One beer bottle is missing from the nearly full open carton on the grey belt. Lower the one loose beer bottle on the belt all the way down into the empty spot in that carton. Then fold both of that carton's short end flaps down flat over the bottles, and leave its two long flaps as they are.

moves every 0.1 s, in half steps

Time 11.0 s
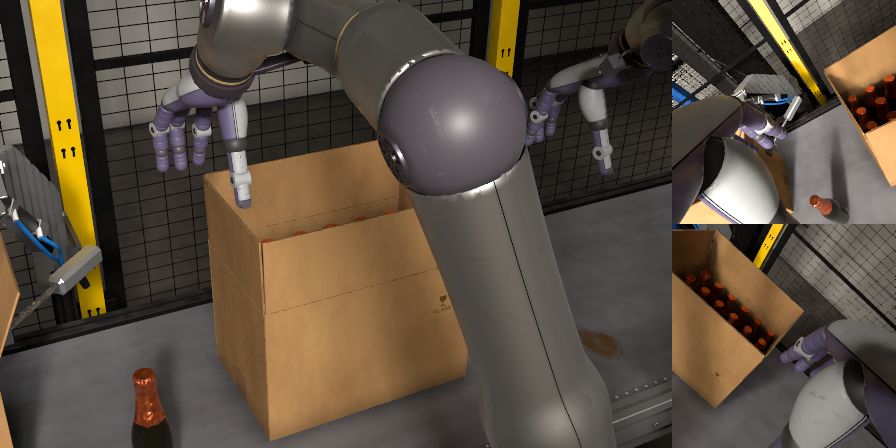C528 R576613523499600500441500580106t516488636i528615637m505616638r482616634 L465602477500600496554496416106t517512636i528385637m506384638r482384634

Li500501500r500501500
L496508502500498500500t500494501i499506501m500506500r501506500
L489518503500494500500t500489501i499511501m500512500r501512500
L478538507497486500500t500488501i499513500m500512500r501512500
L464562508496478499500t500497500i500502500m500499500r500505500
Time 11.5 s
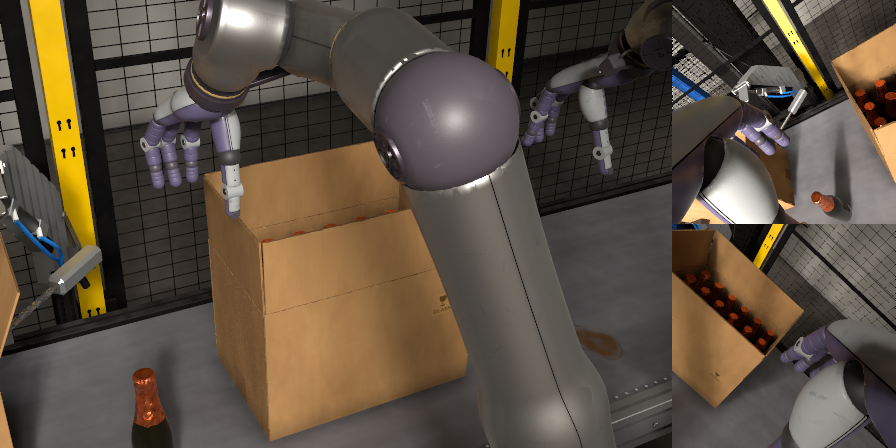C528 R576613523499600500441500580106t516488636i528615637m506616638r482616634 L461608478501600494561495421087t517501637i527398638m506396638r483396634

L454580512496472499500t500490501i500504501m500502500r500505500
L447586514497468500500t500498500i500503500m500503500r500503500
L443594516496466499500t500497500i500503500m500505500
L444594514494466500500t500501499i500501499m500504500
L444594514496468502500t500494500i500502500
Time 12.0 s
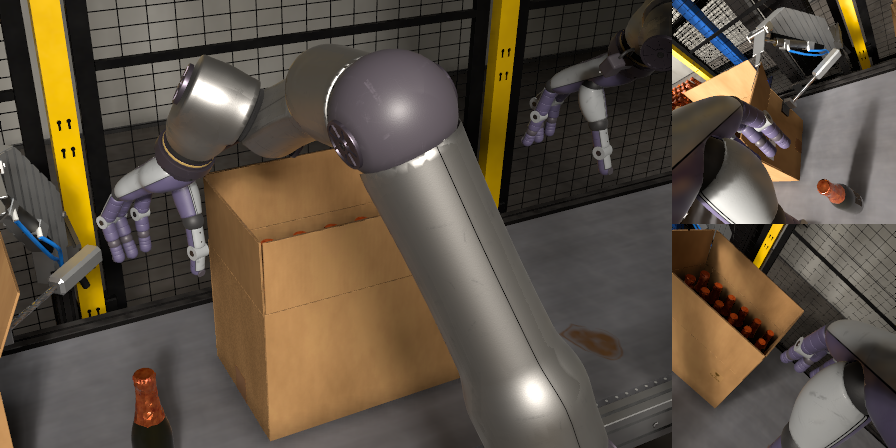C528 R576613523499600500441500580106t516488636i528615637m506616638r482616634 L447630482505599491580491440082t517497637i527400638m505398638r484399634

L446594516496468502500t500481500i499509501m500506500
L451594515497470500500t500496500i500502500m500502500
L458594511497476500500t500506500i500498500m500499500
L469592507497482500500m500498500
L481588507499488501500
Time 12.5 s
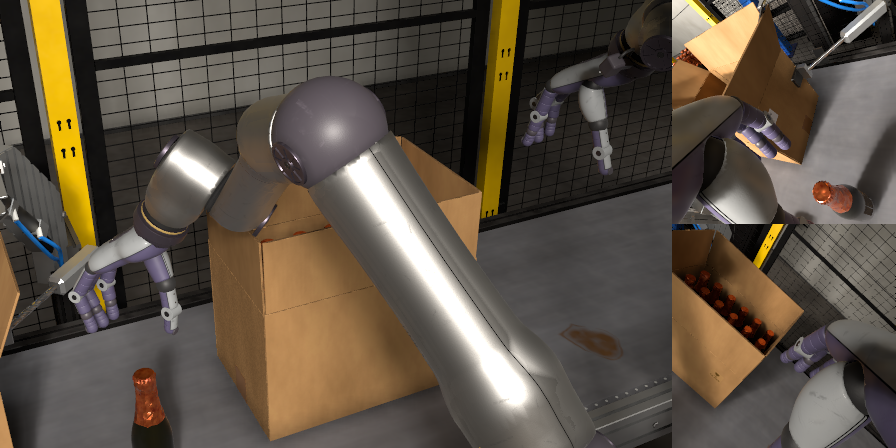C528 R576614523499600500441500580106t516488636i528615637m505616638r482616634 L434659485508599489592488463078t517495637i527401639m506400638r484399634

L490570505
L496546502
L499524499
L500510500500498500500
hold
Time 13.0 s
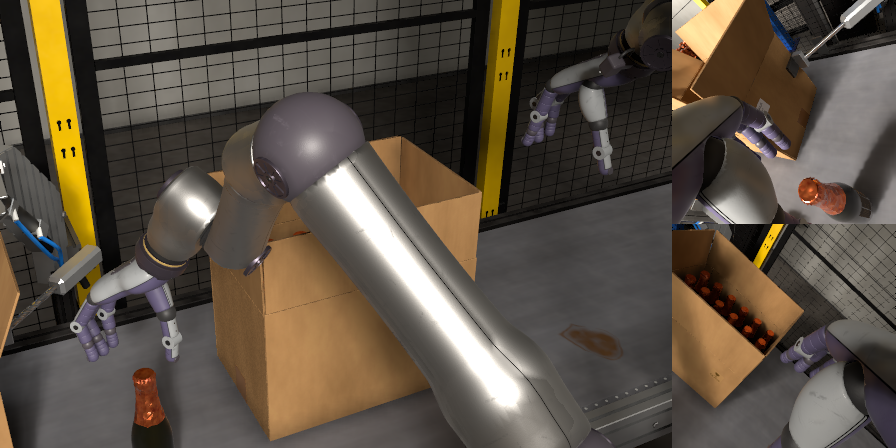C528 R576613523499600500441500580106t516488636i528615637m506616638r482616634 L433668485508599489593489465079t517496637i527401639m506400638r484399634

hold
hold
hold
L499512499t500500499m500503500r500503500
L499528499t500494500i499506500m500509500r501509500
L500544500t500490500i499509500m500512500r501512500
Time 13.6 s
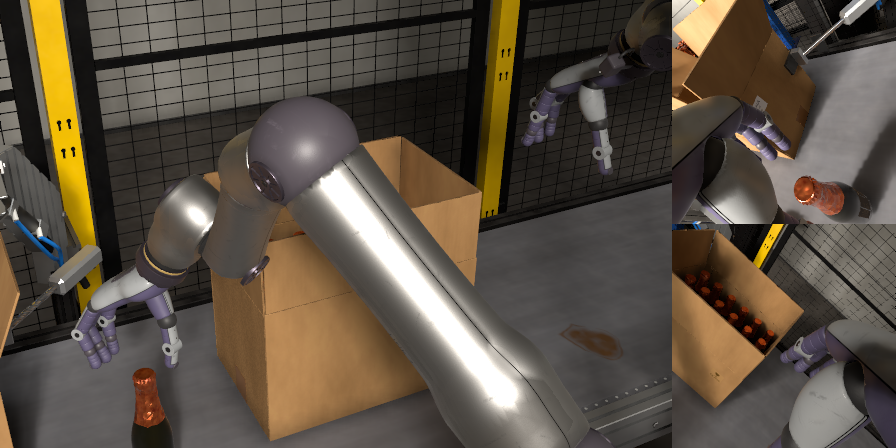C528 R576613523499600500441500580106t516488636i528615637m506616638r482616634 L433672485508599489593489465072t517493637i527404639m505406638r484405634

L500552500t500489500i499509499m500512500r501512500
L500548500t500490500i499509500m500512500r501512500
L501534499t500491500i499511500m500512500r501512500
L500516500t500491500i499512500m500513500r501512500
Lt500490500i499513500m500513500r501512500
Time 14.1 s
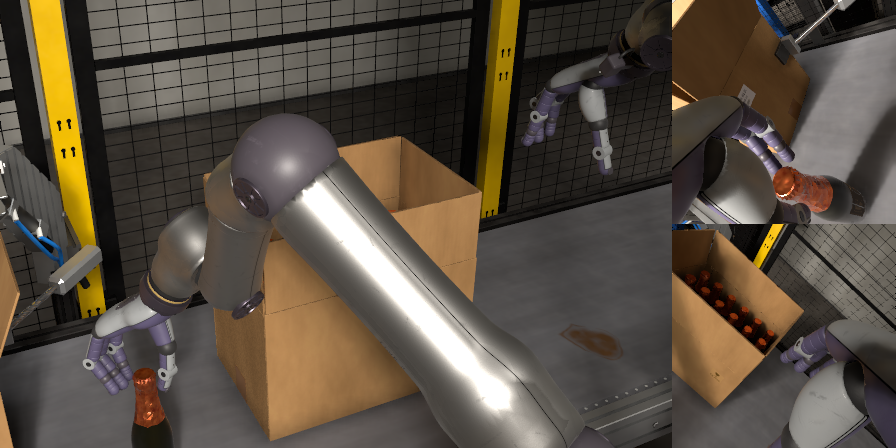C528 R576613523499600500441500580106t516488636i528615637m506616638r482616634 L433681485508599489593489465039t517478637i525421638m505425638r486424634

Lt500490500i499514500m500513500r501512500
Lt500489500i499514500m500506500r501511500
Lt500488500i499507500m500506500r501506500
Lt500494498i500505498m500503498r500506500
L500502500t501483495i499511496m500507497
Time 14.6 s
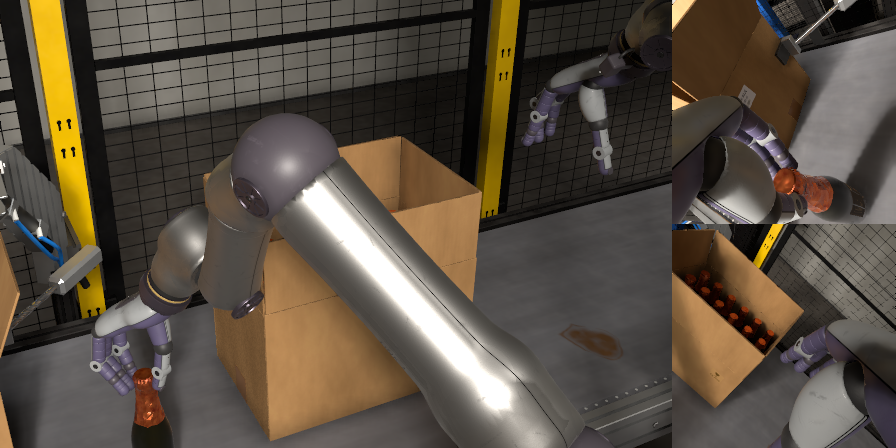C528 R576613523499600500441500580106t516488636i528615637m505616638r482616634 L433681485508599489593489465023t517471638i524431639m506434639r487438634

Lt503472489i499518493m500510495
Lt503468488i498519492m500510495
L500498500t503467488i498521492m500512495r500501500
L501488499r500502500
L500470500500502500500t503468488
L500442500
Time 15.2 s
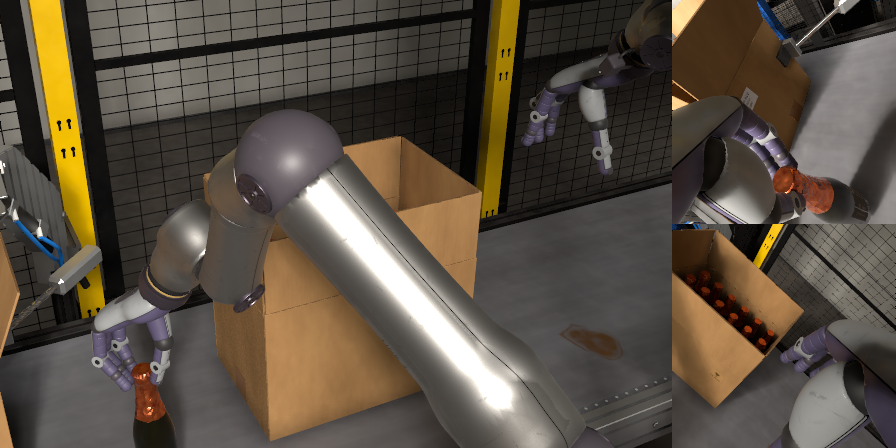C528 R576614523499600500441500580106t516488636i528615637m506616638r482616634 L433677485508599489593489464020t517469637i524431639m506434639r488441634

L499414501
L499396501
L501392501499502501500
L503392500
L500388500500502500500
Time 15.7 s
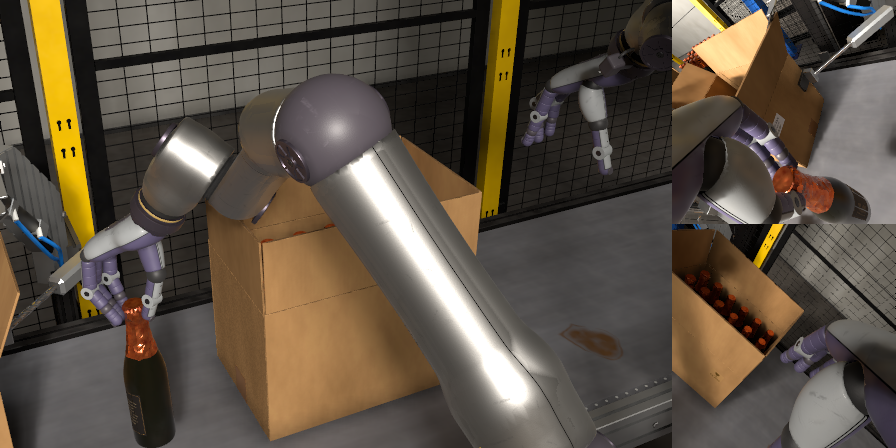C528 R576613523499600500441500580106t516488636i528615637m506616638r482616634 L433649485507599489592490463020t517469637i524431639m506434639r488441634

L500388500500502500500
L501390499
L500390500
L500390503500502500500
L500388503
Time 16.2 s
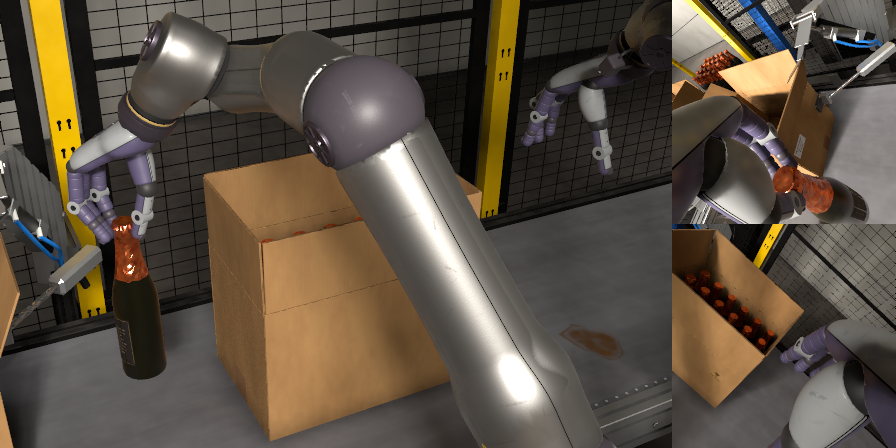C528 R576613523499600500441500580106t516488636i528615637m505616638r482616634 L433619485506599489592490462020t517469637i524431639m506434639r488441634

L501390501499502501500
L504394501499502501500
L513396504500502500500
L536406511499506501500
L560420517500508503500
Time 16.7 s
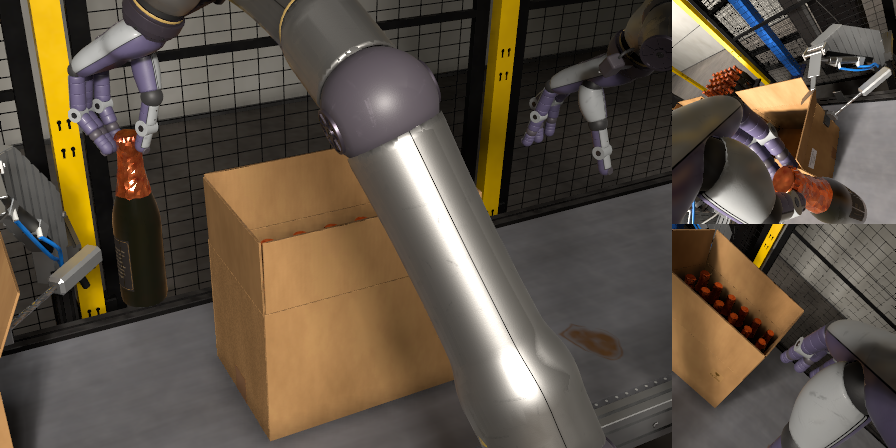C528 R576614523499600500441500580106t516488636i528615637m506616638r482616634 L439592487504599489590491458020t517469637i524431639m505434639r488441634

L580446521502510504500
L596470525500510503500
L602486527499510504500
L602492527500512503500
L605494527500512503500t504470489i498523491m500513494
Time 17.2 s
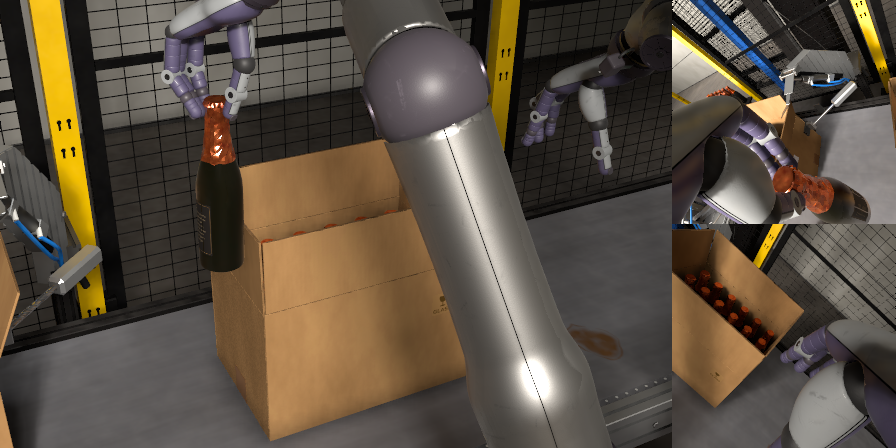C528 R576613523499600500441500580106t516488636i528615637m506616638r482616634 L466586494499599489586495449020t517469637i524431639m505434639r488441634

L603496526500512503500
L605496527500512503500
L606496528500512503500
L603496529501512501500
L605496527501510501500
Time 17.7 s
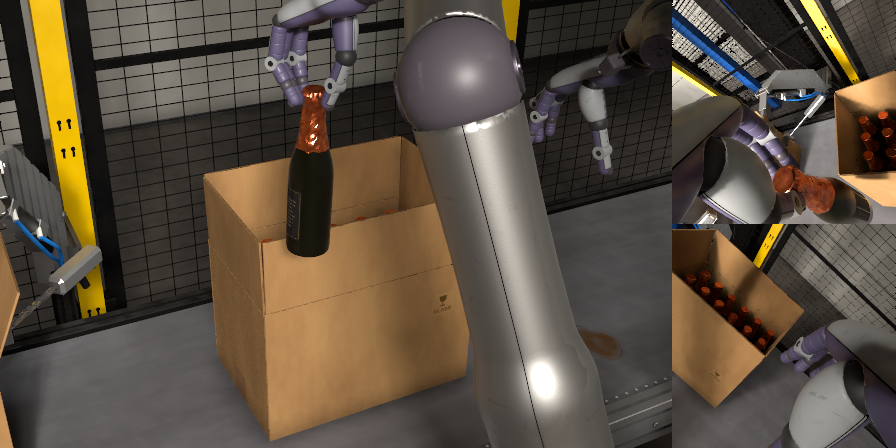C528 R576613523499600500441500580106t516488636i528615637m505616638r482616634 L495586501494599490580499440020t517469637i524431639m505434639r488441634

L605494527500510503500
L602494527500512503500
L596494525500512503500
L585496522500510503500
L562496518
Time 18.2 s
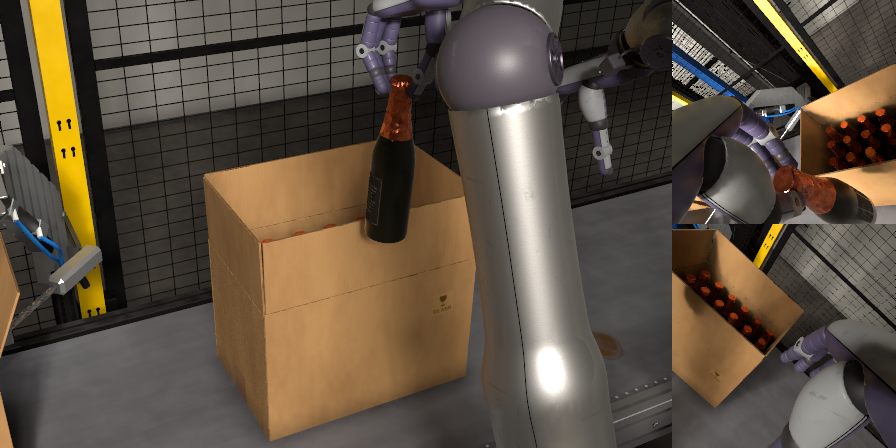C528 R576613523499600500441500580106t516488636i528615637m506616638r482616634 L520585508489599491574502432020t517469637i524431639m505434639r488441634

L536496511500504500500
L516496503
hold
L500498500
hold
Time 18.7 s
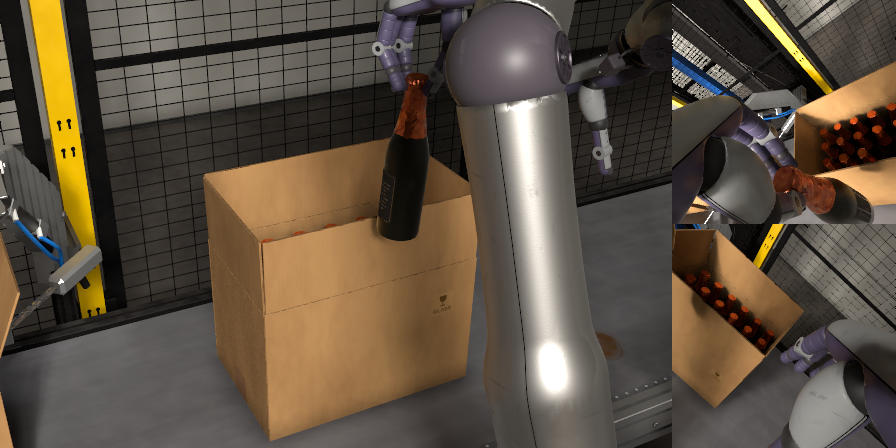C528 R576614523499600500441500580106t516488636i528615637m506616638r482616634 L524585509489599491573502431020t517469637i524431639m506435639r488441634

L500498503
L498496514
L497496530501500501500
L496498555
L493498580503500503500
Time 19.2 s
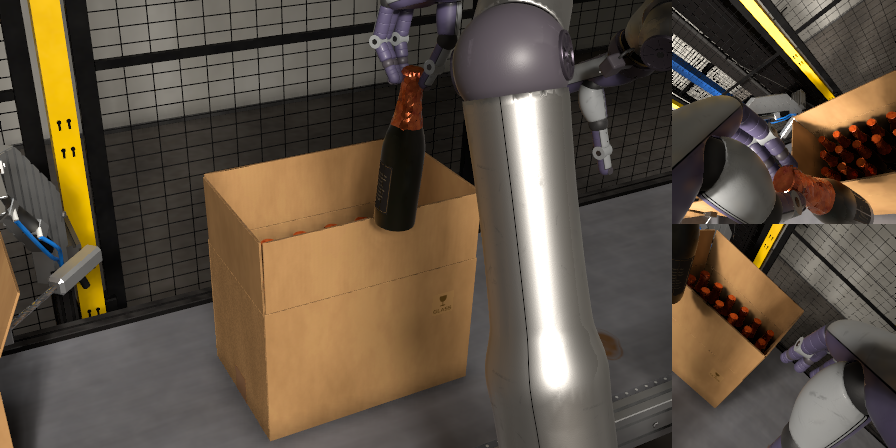C528 R576613523499600500441500580106t516488636i528615637m506616638r482616634 L523585518489599492573503431020t517469637i524431639m505435639r488441634

L492500598
L493500604504500504500
L491516602
L489530593504500504500
L490552577
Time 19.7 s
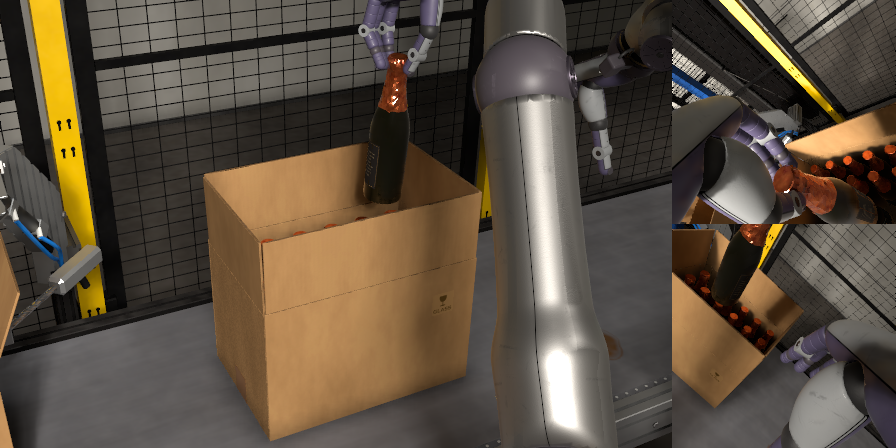C528 R576614523499600500441500580106t516488636i528615637m506616638r482616634 L520591545486599494573505432019t517469637i524431639m505435639r488441634

L490566559503500503500
L491576543501500501500
L492582530500500500500
L492584517500500497500
L493582510498500496500
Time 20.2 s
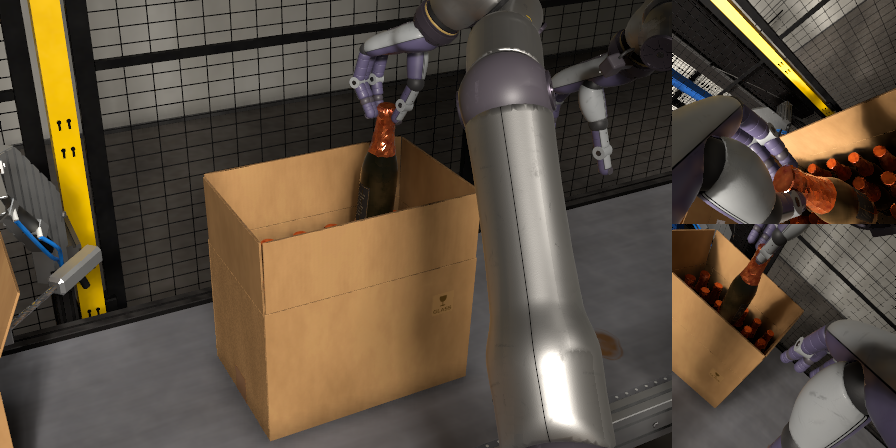C528 R576614523499600500441500580106t516488636i528615637m506616638r482616634 L518614554487599493573504432019t517469637i524431639m506435639r488441634

L492578506
L496576504499500499500t502470489m500513493
L497570503
L499568501
L497564500
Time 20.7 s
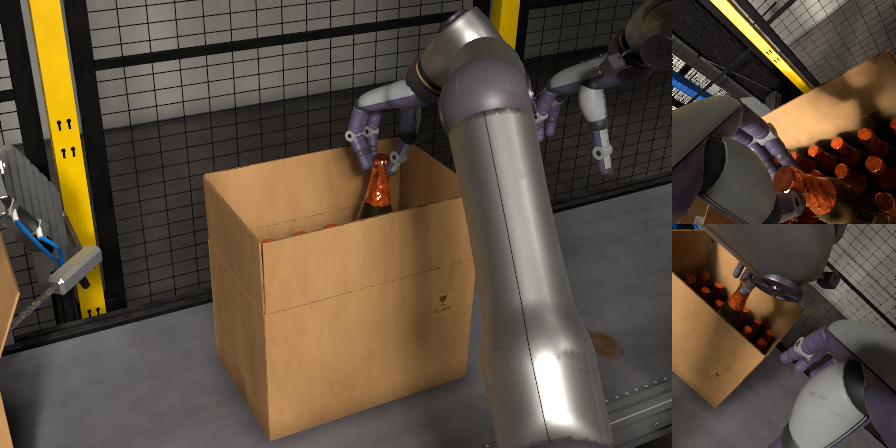C528 R576613523499600500441500580106t516488636i528615637m505616638r482616634 L517635555488599491573503432019t517469637i524431639m506435638r488441634

L497560500
L496554502
L493546505
L494534503
L497522500
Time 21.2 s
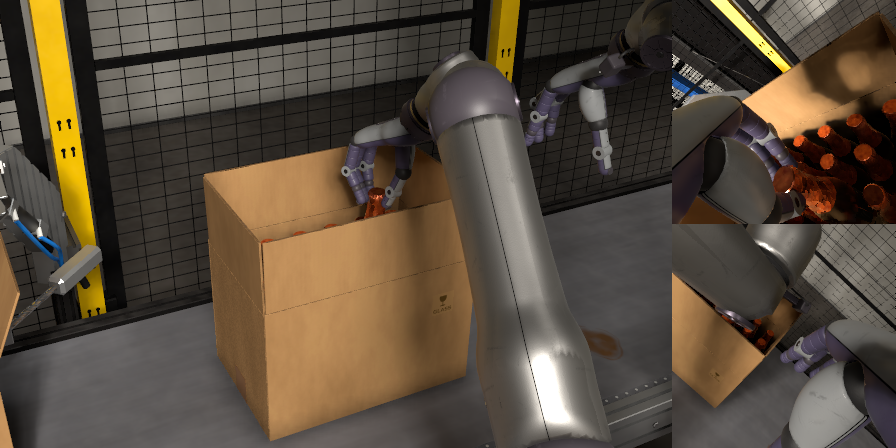C528 R576614523499600500441500580106t516488636i528615637m506616638r482616634 L515648556488599492573503432019t517469637i524431639m505435638r488441634

L497510500
L500508500
L506502497
L512498495
L515496495
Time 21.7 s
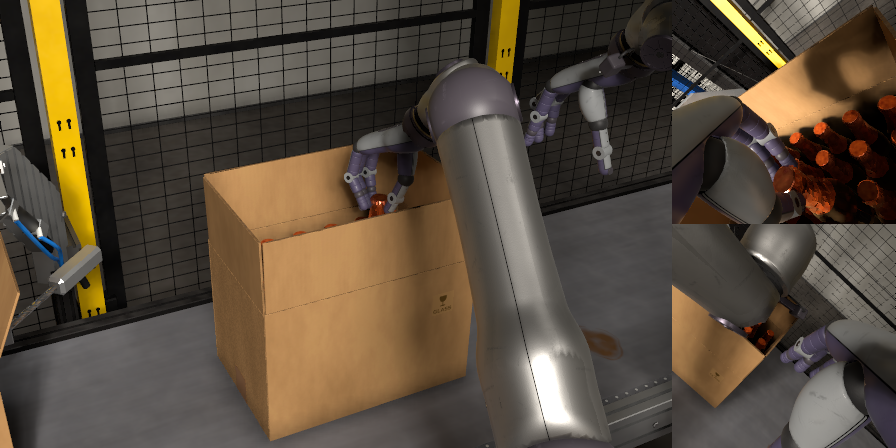C528 R576614523499600500441500580106t516488636i528615637m505616638r482616634 L517650555488599492573503432019t517469637i524431639m505435638r488441634

L514498496
L508500497
L501504499499500499500
L493508502498500496500
L489508503498500496500
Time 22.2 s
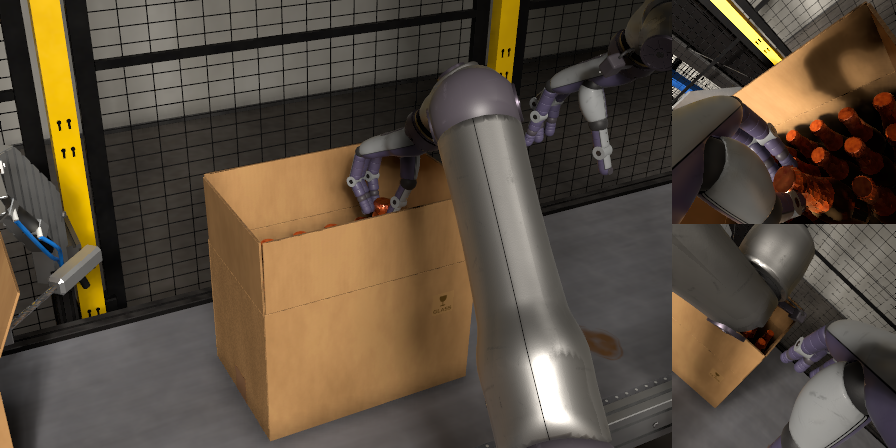C528 R576614523499600500441500580106t516488636i528615637m506616638r482616634 L517652555489599491573502432019t517469637i524431639m505435638r488441634

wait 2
L500496500
hold
L499498501500500497500
L493504502500500494500
L486512501497500492500
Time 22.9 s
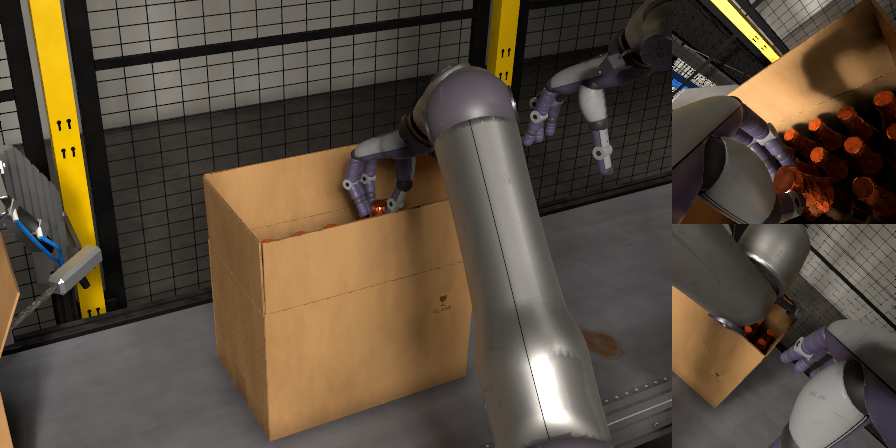C528 R576613523499600500441500580106t516488636i528615637m506616638r482616634 L516653556491599491573500432019t517469637i524431639m505435638r488441634

L477520501495500488500
L473528503495500485500
L475540501495500488500
L483548501497502492500
L492552500
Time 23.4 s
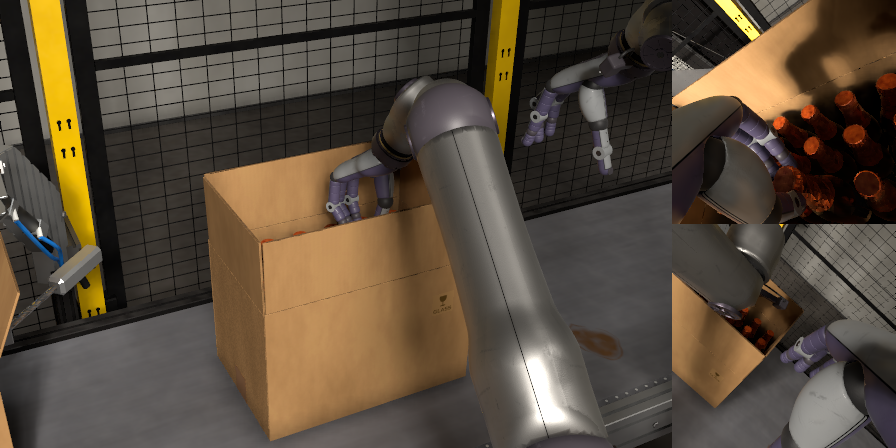C528 R576614523499600500441500580106t516488636i528615637m505616638r482616634 L511663556502599487572489431019t517469637i524432639m506435638r488441634

L497552500499500499500
L501556501
L500552500
L500540500499500499500
L500526500
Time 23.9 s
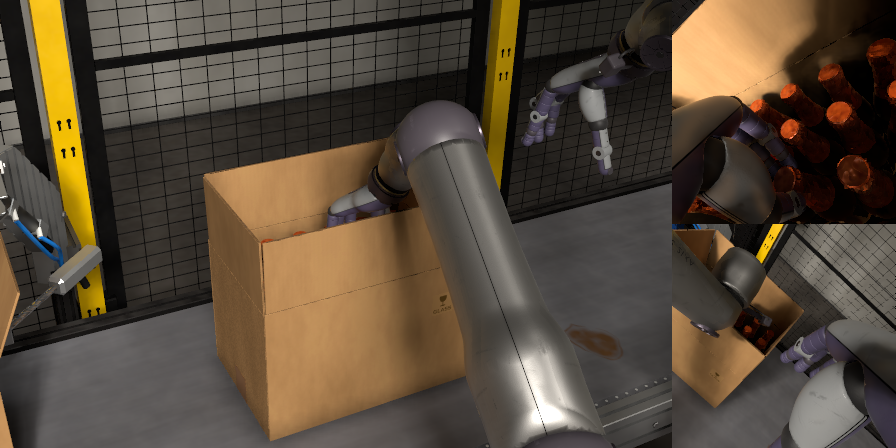C528 R576614523499600500441500580106t516488636i528615637m506616638r482616634 L510678556503599486572488432019t517469637i524432639m505435638r488441634

L501512501
L501506499
hold
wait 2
Rt500505501i499495501m500494500r500495500 L500508497t502484496i499511497m500506498
R500498500t500511501i499489501m500489500r501489500 Lt500499500i500499500m500499500
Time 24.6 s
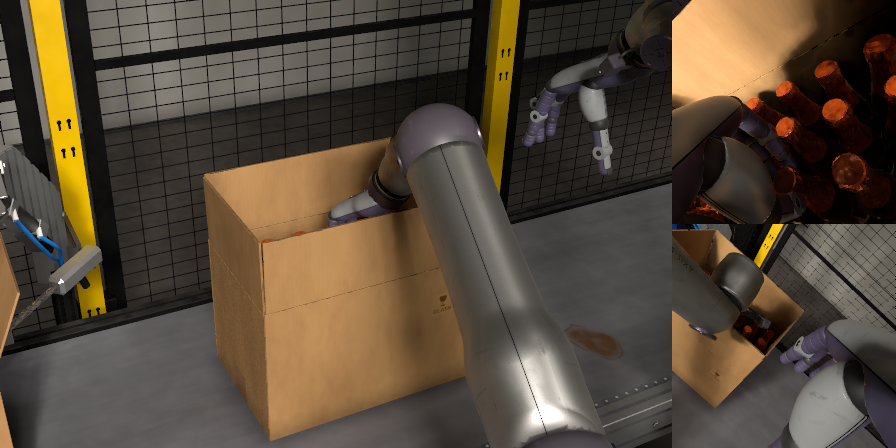C528 R576613523499600500441500580105t517491636i528612638m506613638r483613634 L511679556503599486572489431020t517471637i524432638m506436638r488441634

Rt500511501i499487500m500488500r501488500 L500506497t500501500r500499500
R500498500t500512500i499490500m500488500r501489500 L499502499t500501500i500498500m500498500r500498500
R500498500t500511500i499490500m500488500r501489500 L497492497500502500500t500501500i500498500m500498500r500497500
R500496500t500511500i499489500m500488500r501488500 L493476496501504501500t500502500i500497500m500497500r500496500
Rt500511500i499490500m500488500r501489500 L484450491502506504500t500506499i501492499m500489500r499492499
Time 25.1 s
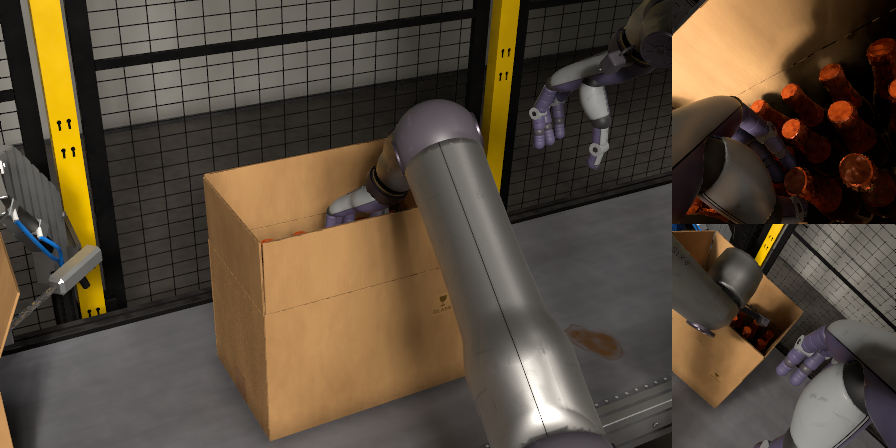C528 R576613523499600500440500580068t517509637i526593638m505593638r484594634 L509676556502599487570489430028t517474637i524428639m506432638r487438634

R500498500t500510500i499490500m500488500r501488500 L475428486503510506500t500507499i501492499m500489500r499484500
Rt500509500i499489500m500488500r501488500 L463418478503512506500t500504500m500491500r499488500
R500498500t500509500i499490500m500495500r500495500 L452420470503512506500t500499500i500498500r499489500
Rt500507500m500495500r500495500 L443422462504512504500t500497500
R500498500t500503500m500498500 L440428459504512504500t500497500r500497500
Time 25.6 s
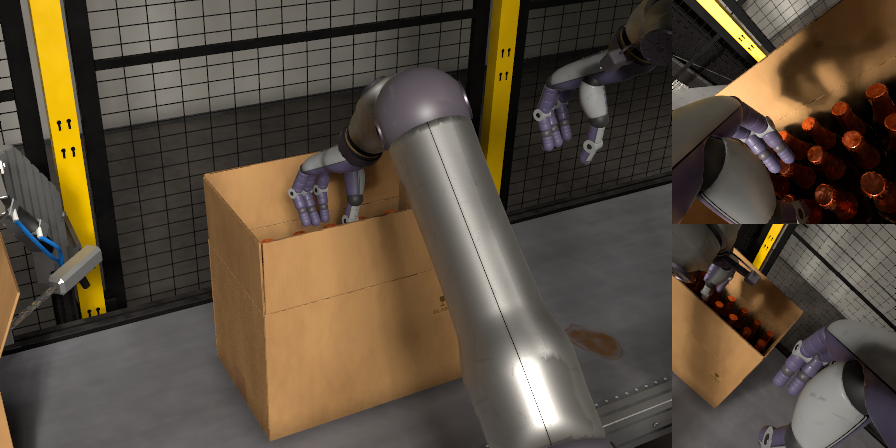C528 R576612523499600500440500580041t517522637i525579638m506580638r485581634 L497654548495599491563496422040t517477637i525421638m506421638r486421634

R500498500t500500499i500498500m500499500 L437428459503512506500
R500496500t500505499i500496499m500498499 L435430458502512504500
Rt500502500i500500499m500499500 L430436456502512504500
R500498500i500501500 L425448452503510506500
R500498500 L419466449504510504500
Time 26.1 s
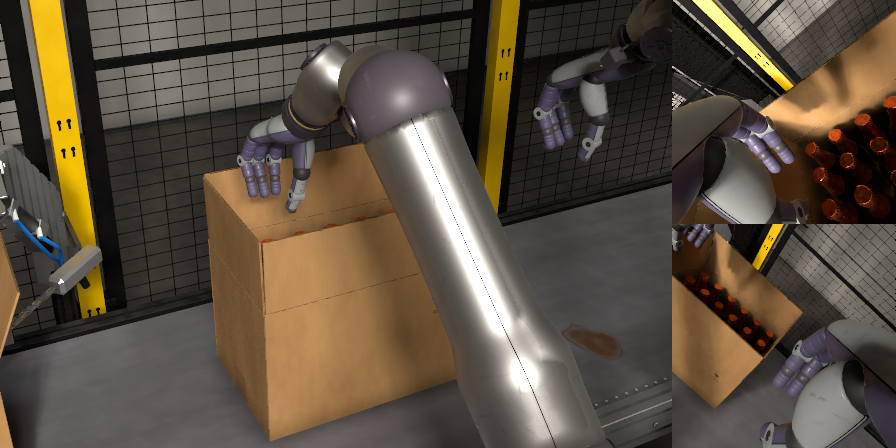C528 R576612523499600500440500580037t517525637i525578638m506578638r486580634 L480638537490599494555500416039t517476637i525421638m505421638r486420634

L414484449503510503500
R500498500 L412504451502508504500
R499500501 L424524456500506503500
R493512510 L455554475500504500500
R489526525504498498500 L494570500
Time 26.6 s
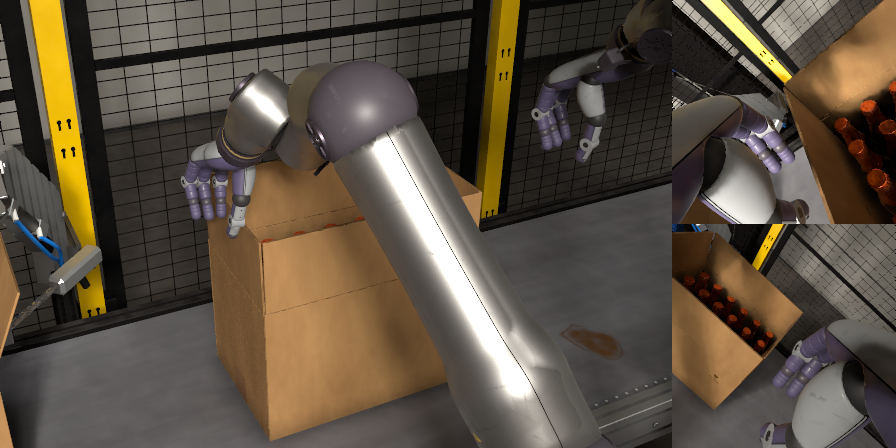C528 R575613525499600500440499580038t517524637i525579638m505578638r486580634 L460644525488599496548503412039t517476637i525421638m505421638r486420634

R478532545506496497500 L535556524499502499500
R469530561508494497500 L561530536500504497500
R463536577510492495500 L570522542503504497500
R459538584510492495500 L567528542501504496500
R455540589511492497500 L559540542500504497500
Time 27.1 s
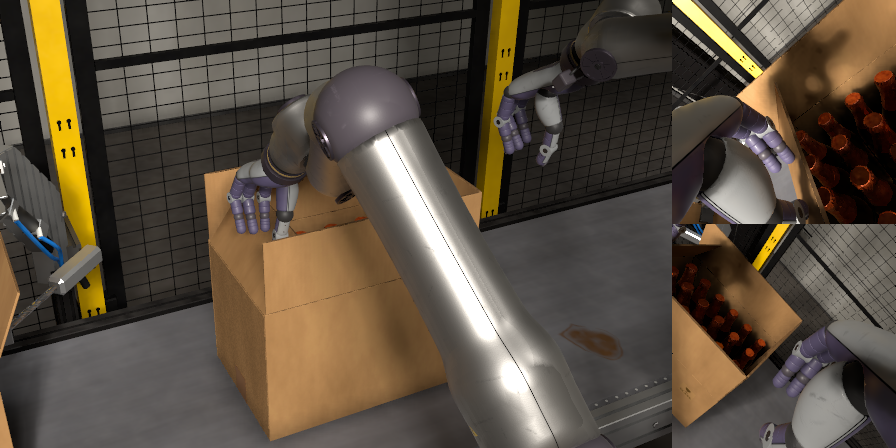C528 R567622542503600507436497576038t517525637i525579638m506578638r486580634 L475653534490599497546502411039t517476637i525421638m505421638r486420634

R456536587514492496500 L550546537500504497500i500501500
R455536589512492495500 L541552532498504496500
R455540589511492497500 L531552528
R458548583511492497500 L522548520499500499500
R463558569511494497500 L516540512499500499500
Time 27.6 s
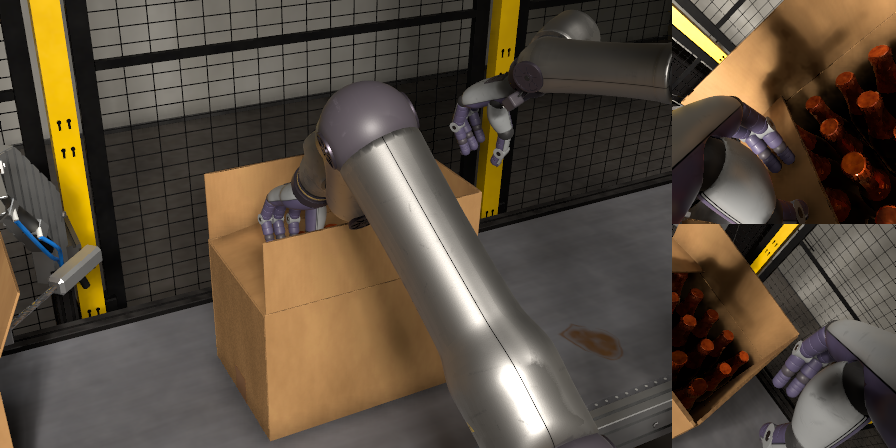C528 R554635567506598518429492570038t517525637i525579638m505578638r486580634 L486667543492600495544499410038t516476637i525422638m505421638r486420634

R468572539507496498500 L509526508499500499500i500499500
R468576506504496501500 L503514503
R451556483500496503500 L501508501
R433528470499496501500
R425522467497496500500 L500490500
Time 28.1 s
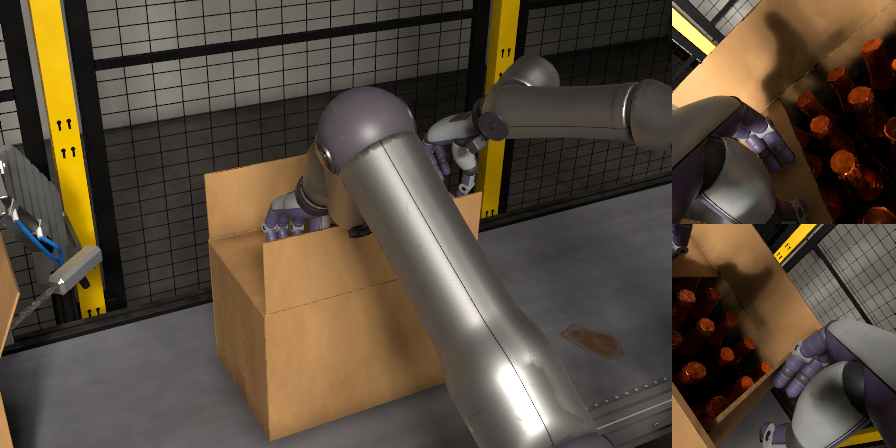C528 R541649566505598519427491567038t517525637i525578638m506578638r486580634 L487670543493600495544499410038t517476637i525421638m506421638r486420634

R428530470497496500500 L500472500
R433542472 L499444501
R441546479499498501500 L499420501
R450548487500498503500 L500404500
R457548494 L501394496
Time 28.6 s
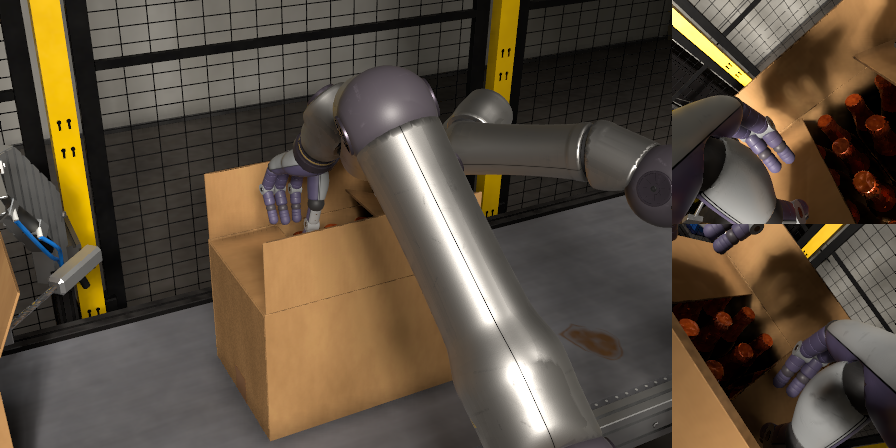C528 R524661560504598518425491566038t517525637i525578638m505578638r486580634 L487651544493600495544499410039t517476637i525421638m506421638r486420634

R466542499503500503500 L502396480
R472536501504500504500 L501404460499500499500
R482524502 L501422433500502497500
R490514502 L501446412
R496508502 L499462400500502497500
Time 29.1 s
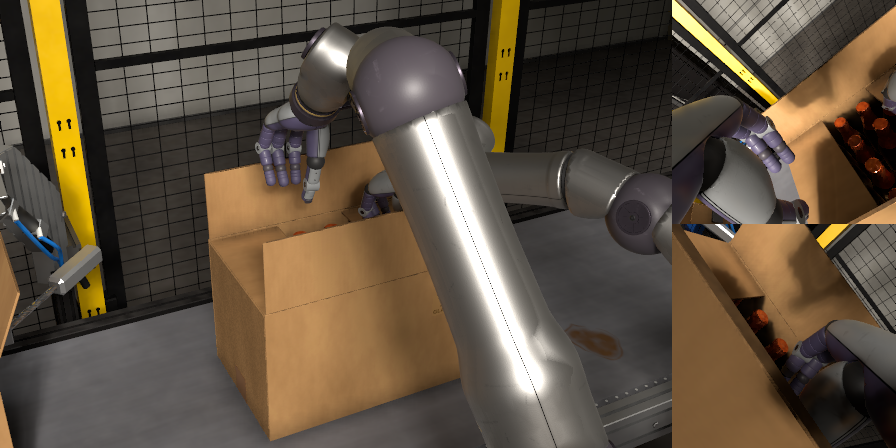C528 R519668560502598519426489566038t517524637i525578638m506578638r486580634 L487629527494600496543499410039t517476637i525421638m505421638r486420634

R499506501 L500472395498502496500
L499476391
L497478395498500496500
L497478393498502496500
L500480395498502496500
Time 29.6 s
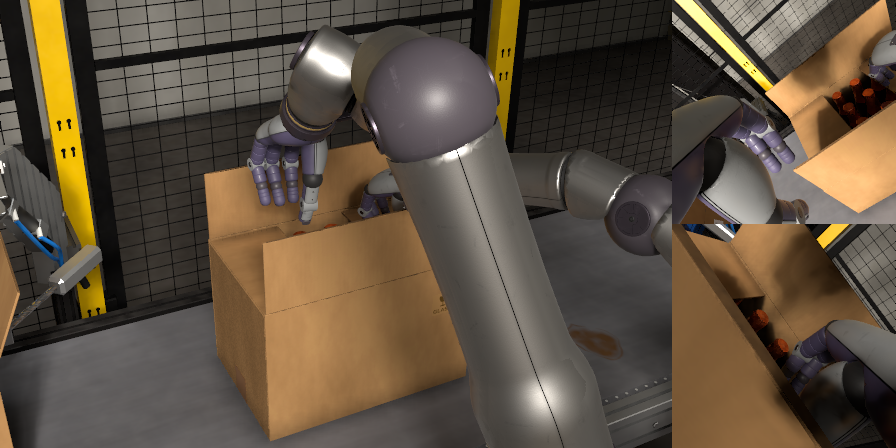C528 R519668560502598519426489566038t516524637i525578638m505578638r486580634 L487622498497600496541498409039t517476637i525421638m505421638r486420634

Rt501500500 L499480402498502496500
L498480412498502496500
Rt501499500 L500486438
L501492460
L499500483
